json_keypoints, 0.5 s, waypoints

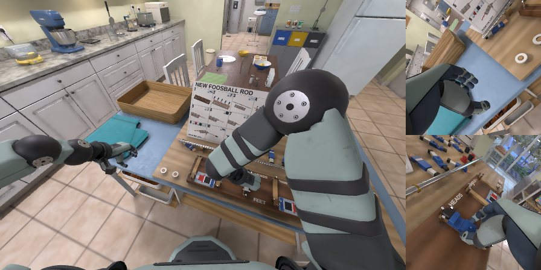R 362 -188 881, 26 -10 -96, -35 -94 0, 10, tips 13 23 104, 13 54 105, 5 38 53, -8 35 47. L 437 289 938, -1 0 -100, -94 35 1, 38, tips 12 -14 104, 18 -65 105, 3 -65 105, -10 -65 102. Base. Camera 133 1 1413, 68 -2 -73, -2 -100 0
{"right": {"points": [330.8, -175.9, 996.7, 367.0, -173.7, 881.3, 356.5, -202.1, 881.4], "thumb": [13.0, 23.2, 104.2], "index": [12.6, 54.4, 104.7], "middle": [5.5, 37.7, 52.8], "ring": [-8.4, 35.4, 47.0]}, "left": {"points": [438.3, 289.4, 1058.4, 410.0, 299.6, 938.6, 464.7, 279.4, 938.2], "thumb": [12.4, -14.0, 104.4], "index": [17.6, -65.0, 104.9], "middle": [3.5, -64.8, 105.3], "ring": [-10.4, -65.0, 102.2]}, "base": [0.0, 0.0, 0.000]}

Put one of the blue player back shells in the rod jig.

{"right": {"points": [331.1, -176.3, 998.0, 367.9, -171.6, 882.5, 355.6, -204.6, 882.6], "thumb": [13.0, 18.2, 104.4], "index": [12.5, 59.1, 104.9], "middle": [5.5, 37.7, 52.7], "ring": [-8.4, 35.1, 47.7]}, "left": {"points": [438.5, 288.8, 1058.4, 410.0, 299.2, 938.7, 465.0, 278.9, 938.2], "thumb": [12.3, -13.7, 104.5], "index": [17.6, -65.1, 104.9], "middle": [3.5, -64.8, 105.4], "ring": [-10.4, -64.8, 102.2]}, "base": [-0.2, 0.1, 0.000]}
